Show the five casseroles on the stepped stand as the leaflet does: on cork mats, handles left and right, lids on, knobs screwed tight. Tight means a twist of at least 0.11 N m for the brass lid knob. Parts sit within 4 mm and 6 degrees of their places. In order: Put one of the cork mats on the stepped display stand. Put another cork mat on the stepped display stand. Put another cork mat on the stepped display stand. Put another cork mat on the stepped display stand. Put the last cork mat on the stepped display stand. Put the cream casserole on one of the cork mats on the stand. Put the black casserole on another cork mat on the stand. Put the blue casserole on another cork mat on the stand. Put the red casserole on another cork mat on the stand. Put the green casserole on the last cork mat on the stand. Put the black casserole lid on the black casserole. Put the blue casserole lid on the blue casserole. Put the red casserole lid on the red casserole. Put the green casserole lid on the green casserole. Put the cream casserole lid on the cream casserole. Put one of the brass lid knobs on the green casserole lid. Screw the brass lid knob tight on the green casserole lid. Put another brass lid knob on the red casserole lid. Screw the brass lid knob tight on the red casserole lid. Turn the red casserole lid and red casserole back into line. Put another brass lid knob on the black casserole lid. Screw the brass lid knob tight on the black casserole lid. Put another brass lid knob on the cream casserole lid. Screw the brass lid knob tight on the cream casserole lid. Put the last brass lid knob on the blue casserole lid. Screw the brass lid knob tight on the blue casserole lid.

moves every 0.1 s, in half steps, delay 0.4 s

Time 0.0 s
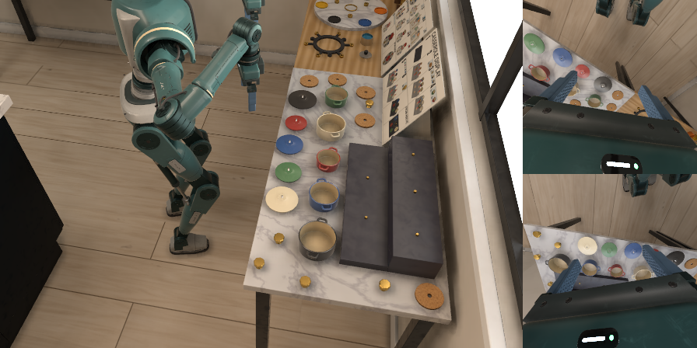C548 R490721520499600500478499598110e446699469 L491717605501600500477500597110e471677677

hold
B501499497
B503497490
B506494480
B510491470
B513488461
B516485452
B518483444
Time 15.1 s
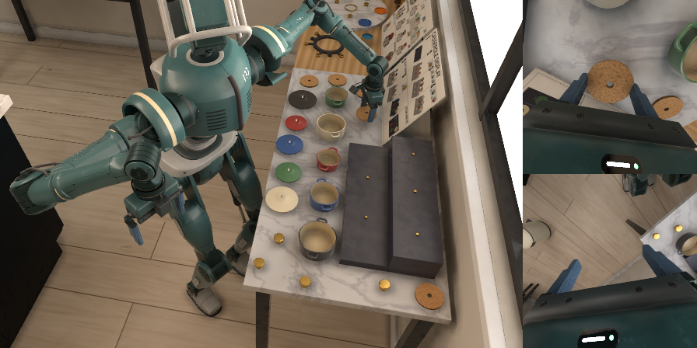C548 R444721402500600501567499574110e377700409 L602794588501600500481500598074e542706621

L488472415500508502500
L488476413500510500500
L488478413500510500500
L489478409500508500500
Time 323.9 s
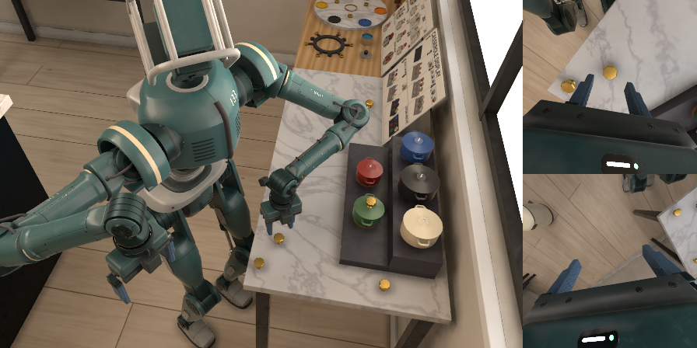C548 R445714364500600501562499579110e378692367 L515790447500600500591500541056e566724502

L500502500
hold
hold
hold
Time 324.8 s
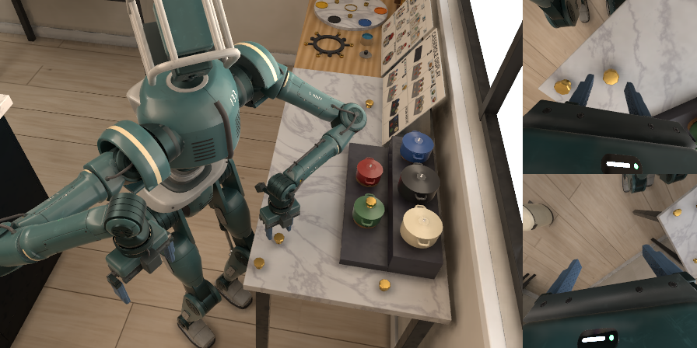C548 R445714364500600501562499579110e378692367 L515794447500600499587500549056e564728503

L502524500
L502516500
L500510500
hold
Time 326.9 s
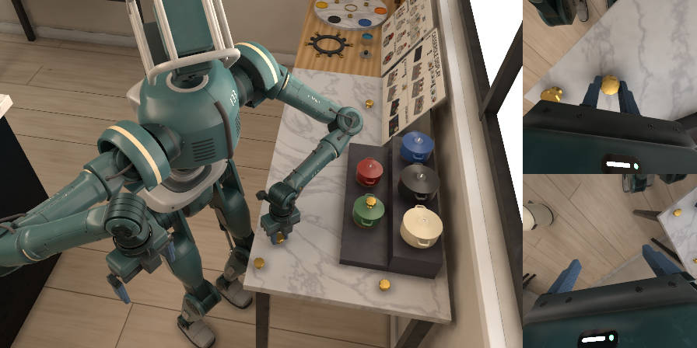C548 R445714364500600501562499579110e378692367 L515803447500600499587500550031e563732504

L527450523500466500500
L539464533500464500500
L546478538500464500500
L546484538500464500500
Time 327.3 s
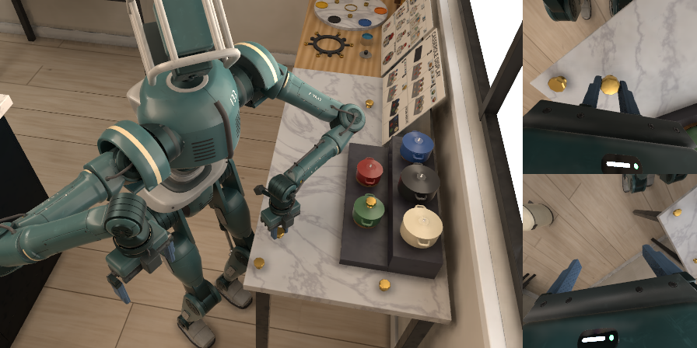C548 R445714364500600501562499579110e378692367 L516794447500600499580500560031e564729505

L545482536500464500500
L547484536502464500500
L549484537502464500500
L546482538500464500500e500472561
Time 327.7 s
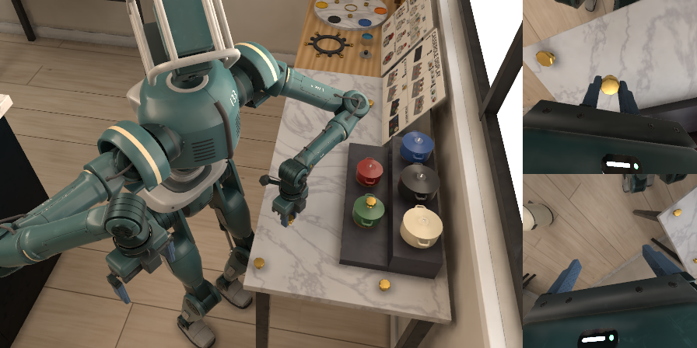C548 R445714364500600501562499579110e378692367 L524786454501600499561501579031e568725516

L546480538500466500500
L547478536500464500500
L547478534500464500500
L547480534500464500500
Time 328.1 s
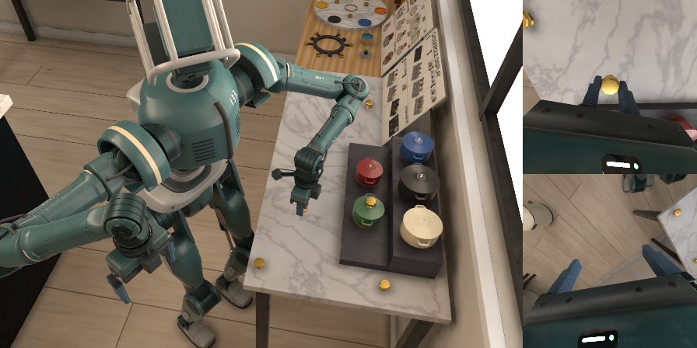C548 R445714364500600501562499579110e378692367 L534782462500600500537500593031e568721530

L547484536500464500500
L545482536500464500500
L543480536500464500500
L545480536502464498500
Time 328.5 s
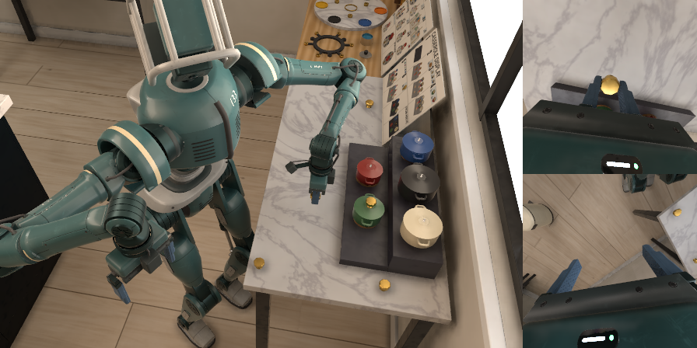C548 R445714364500600501562499579110e378692367 L545777470500600499511501599031e567715542

L543482536502464500500
L541486533500464500500
L541492531500466498500
L537496531500466500500
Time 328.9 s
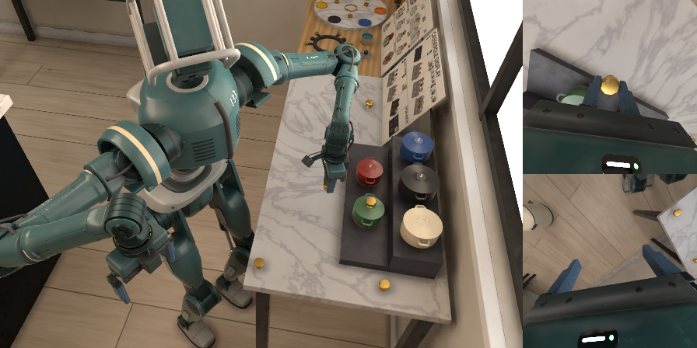C548 R445714364500600501562499579110e378692367 L555773478500600499483501599031e563710554

L536496528500464500500
L536498524500464498500
L534500524500464500500
L538502527500464500500
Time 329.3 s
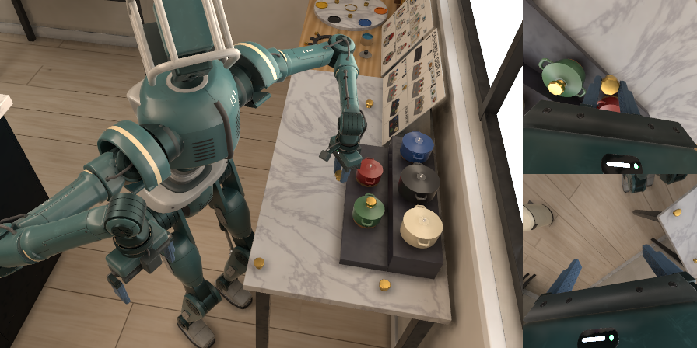C548 R445714364500600501562499579110e378692367 L564771486501600500457500590031e560707561

L539500531500464500500
L539498531500464500500
L536498528500464500500
L536498526500464498500
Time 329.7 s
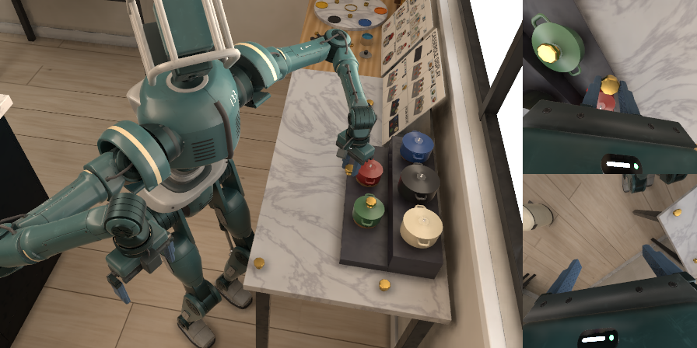C548 R445714364500600501562499579110e378692367 L572770492501600500434500575031e557705565

L536498526500464498500
L536500526500464500500
L536502526500464500500
L532506524500464500500
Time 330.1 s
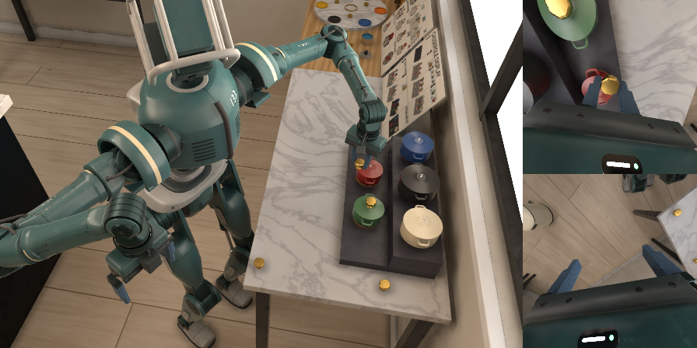C548 R445714364500600501562499579110e378692367 L581770499500600500416500554031e554704569

L525510520500466500500
L516514513500470500500
L509516506500474498500
L506516501500480498500
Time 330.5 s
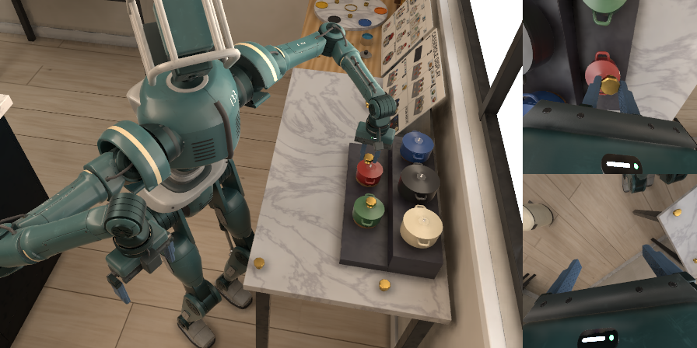C548 R445714364500600501562499579110e378692367 L589770505501600500404500529031e553703570

L502512500500486500500
L500508500500492500500
hold
hold
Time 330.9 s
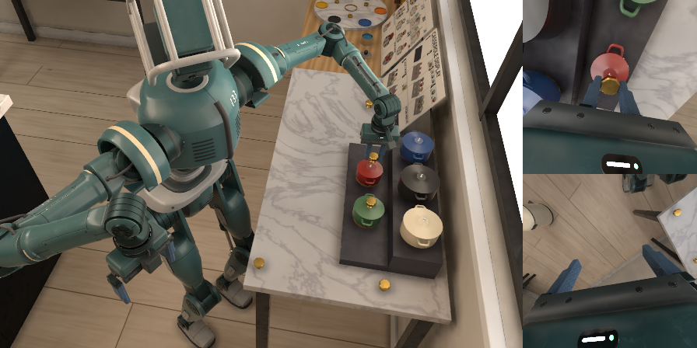C548 R445714364500600501562499579110e378692367 L593773508501600501400501506031e553703570

hold
L498502502
L498506502
L498506502
